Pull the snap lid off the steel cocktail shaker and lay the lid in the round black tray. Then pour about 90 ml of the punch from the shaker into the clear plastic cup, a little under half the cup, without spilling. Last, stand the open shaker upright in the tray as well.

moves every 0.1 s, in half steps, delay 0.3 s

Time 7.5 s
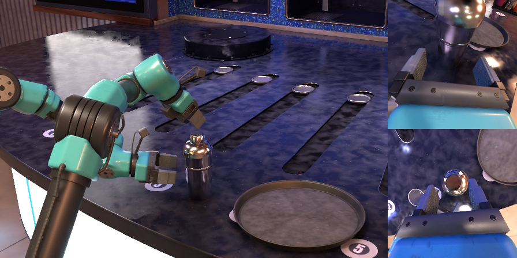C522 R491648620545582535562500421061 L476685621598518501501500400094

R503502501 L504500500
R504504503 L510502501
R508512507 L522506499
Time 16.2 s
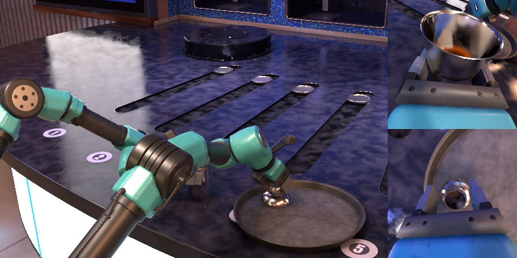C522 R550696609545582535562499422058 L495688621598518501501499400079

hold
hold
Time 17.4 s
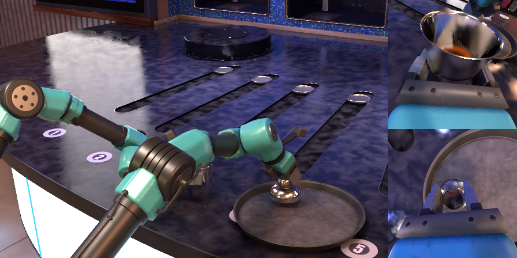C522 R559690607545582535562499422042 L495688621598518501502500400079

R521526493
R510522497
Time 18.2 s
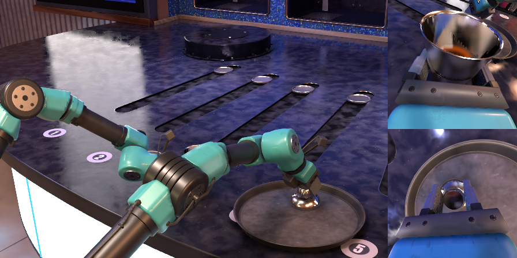C522 R570696604545582535562499421042 L495688621598518501501500400079

hold
hold
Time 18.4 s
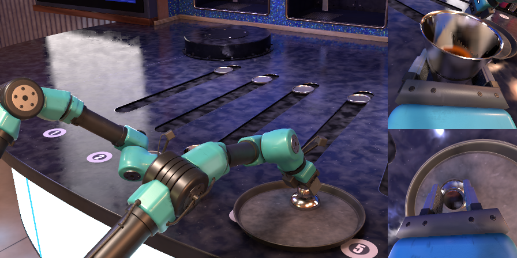C522 R570696604545582535562499421042 L495688621598518501501499400079

hold
hold
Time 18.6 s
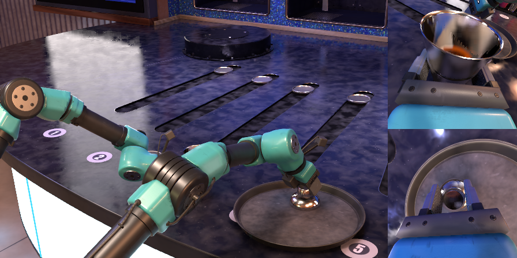C522 R570696604545582535562499421049 L495688621598518501501499400079

hold
L500496500
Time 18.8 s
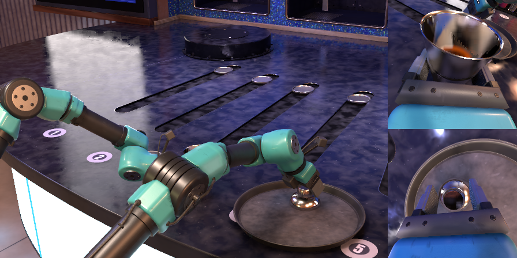C522 R570696604545582535562499421067 L495688621598518501501499400079

L500490500
R500496500 L497478499498500501500
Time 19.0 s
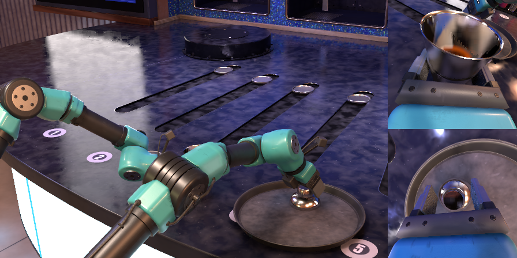C522 R570696604545582535562499421068 L495688621598518501501499400079

R499488498 L493468499496500500500
R495476496 L485468497488500500500
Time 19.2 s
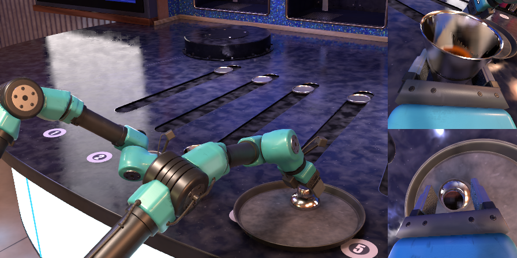C522 R570696604545582535562499421068 L495687621598518501501499400079

R492464490 L478478494481500499500
R490450478 L470488491474500498500
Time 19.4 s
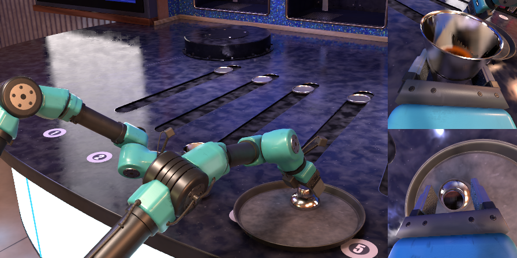C522 R570696604545582535562499421068 L495685621598518501501498400079

R487440464 L459490493467500498500
R487432448 L448492497463500500500
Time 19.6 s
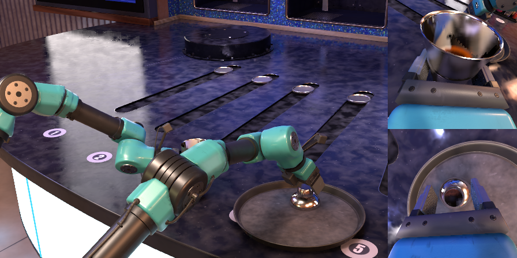C522 R570693603545582535562499422068 L493682621598518500502493400079

R489438435 L444494501465500499500
R491442425 L441496505465500499500
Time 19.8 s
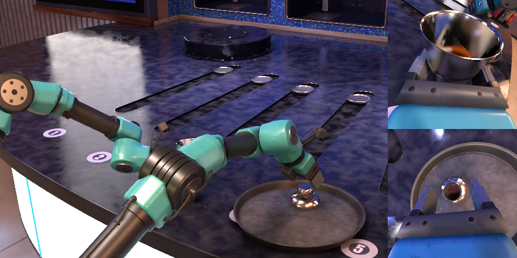C522 R569687601546582535562499421068 L489681620598517498502482402079

R491448425 L441494510463500500500
R491450425 L441496512463500500500
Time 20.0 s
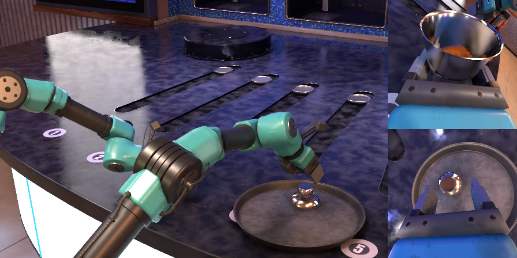C522 R567680594546582535562499421068 L483680620598517496502469405079

R491456430 L441500517463498500500
R491460439 L443504520465498499500
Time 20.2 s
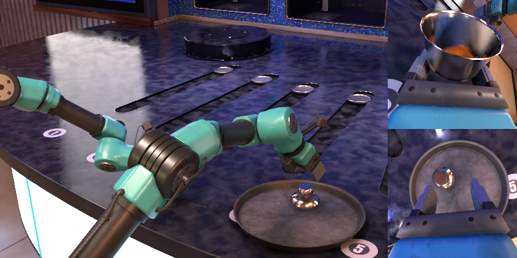C522 R566674586546582535562499421068 L477680620599516494501456410079

R493468451 L447504520467500498500
R496478463 L458506519468500500500
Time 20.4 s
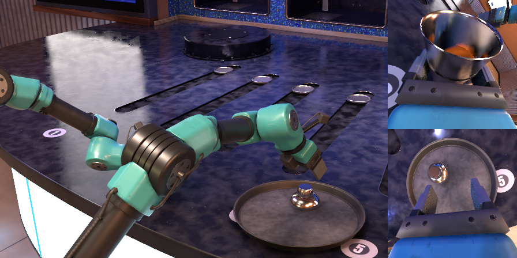C522 R565668578546582535562499422068 L470680622599515492502444417079

R497486474 L468506517470500499500
R499492487 L479506516472500499500
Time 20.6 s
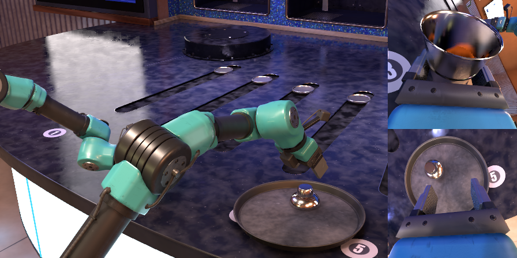C522 R565664572546582535562499422068 L464680624599513491502434425079

R499496494 L485506515475500500500
L491502512477500499500
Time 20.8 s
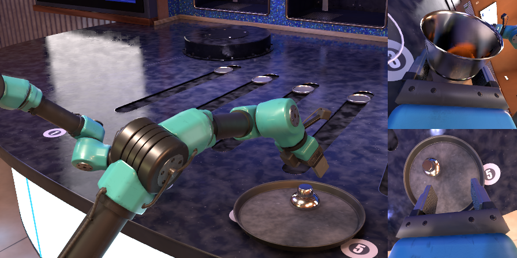C522 R564662568546582535562499422068 L459681626599512489502425434079

L495496507481500499500
L498492505486500499500
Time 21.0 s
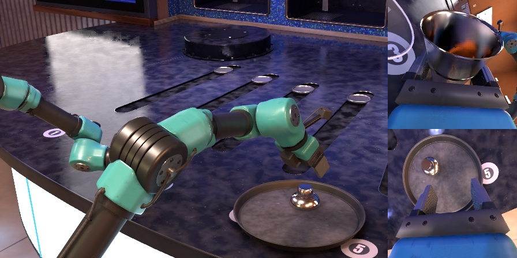C522 R564661567545582535562499421068 L457682628599510488501419442079

L500492504490500499500
hold
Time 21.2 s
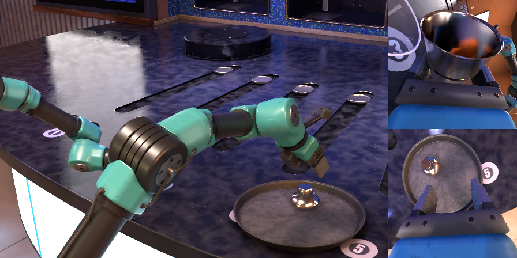C522 R564661567545582535562499421068 L456682629599509487501414449079

hold
L500498500498500501500
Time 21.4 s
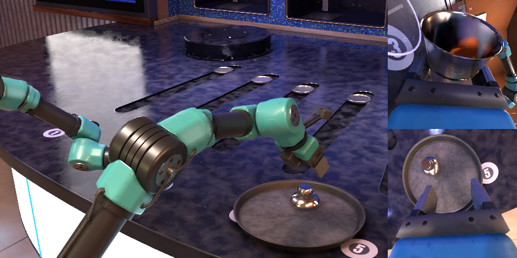C522 R564662567545582535562499421068 L456682629599508487501412453079

hold
hold
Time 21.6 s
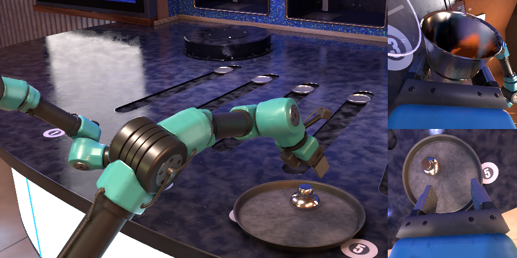C522 R564662567545582535562499421068 L456681629599508487501411454079

hold
hold
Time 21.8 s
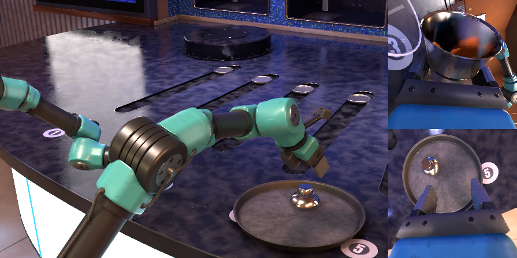C522 R564662567545582535562499421068 L456681629599508487501411454079

hold
hold
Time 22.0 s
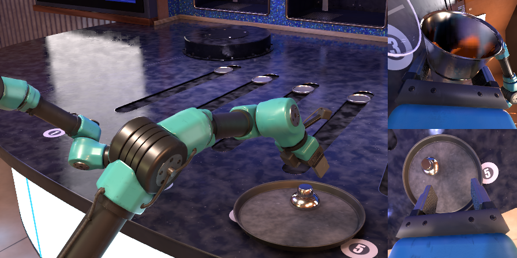C522 R564662567545582535562499421068 L456681629599508487501411454079

hold
hold
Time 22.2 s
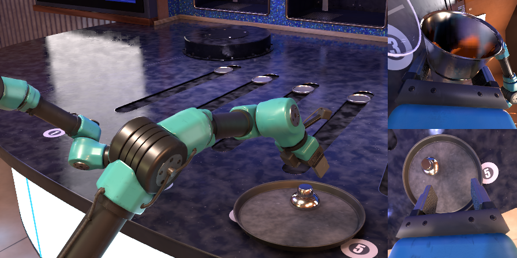C522 R564662567545582535562499421068 L456681629599508487501411454079

hold
L500496500493500499500
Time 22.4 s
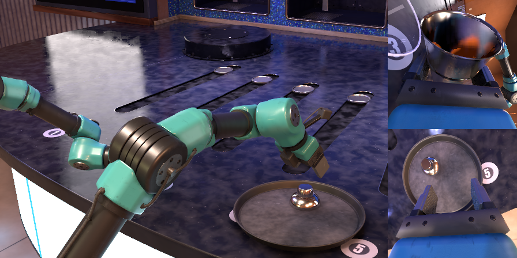C522 R564662567545582535562499421068 L456681629599508487501411454079

L500494500487500498500
L500492500484500500500
